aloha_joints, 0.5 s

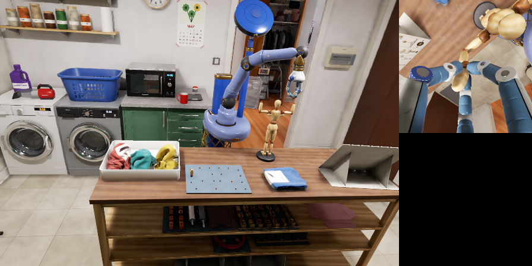R joints -15 21 43 61 -16 100 -140, 405 303 457, 7 3 -100, -98 -20 -7, 8, tips 0 -13 146, 10 5 145, -10 6 145. Torso joints 593. Base. Camera 1718 -512 860, -88 17 -44, 15 99 7
[-0.256, 0.358, 0.742, 1.063, -0.284, 1.739, -2.441, 0.06, 0.000, -0.013, 0.146, 0.010, 0.005, 0.145, -0.010, 0.006, 0.145, 0.593, 0.000, 0.000, 0.000]

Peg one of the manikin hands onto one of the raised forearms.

[-0.273, 0.365, 0.761, 1.130, -0.288, 1.671, -2.468, 0.00, -0.001, -0.009, 0.144, 0.008, 0.003, 0.144, -0.006, 0.002, 0.142, 0.593, 0.000, 0.000, 0.000]
